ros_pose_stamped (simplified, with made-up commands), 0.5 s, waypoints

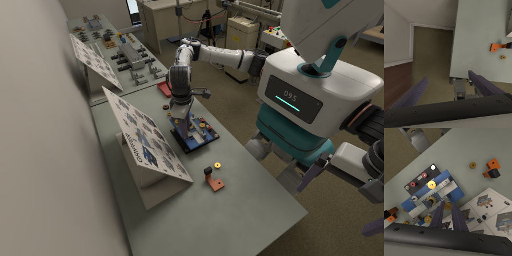R 469 -187 96, 0 0 -100, 72 69 0, 23. L 346 293 207, 0 0 -100, 23 -97 0, 128. Base. Camera 684 266 651, -32 -60 -73, -85 52 -5
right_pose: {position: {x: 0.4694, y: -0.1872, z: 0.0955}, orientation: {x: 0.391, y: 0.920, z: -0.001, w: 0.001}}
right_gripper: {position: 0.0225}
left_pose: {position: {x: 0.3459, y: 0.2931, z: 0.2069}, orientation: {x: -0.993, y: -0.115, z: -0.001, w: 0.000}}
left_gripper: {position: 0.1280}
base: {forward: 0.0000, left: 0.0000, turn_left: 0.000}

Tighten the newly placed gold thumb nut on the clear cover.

right_pose: {position: {x: 0.4695, y: -0.1873, z: 0.0955}, orientation: {x: 0.811, y: 0.586, z: -0.001, w: 0.000}}
right_gripper: {position: 0.0000}
left_pose: {position: {x: 0.3457, y: 0.2925, z: 0.2076}, orientation: {x: -0.993, y: -0.115, z: -0.001, w: 0.000}}
base: {forward: -0.0005, left: 0.0000, turn_left: 0.000}
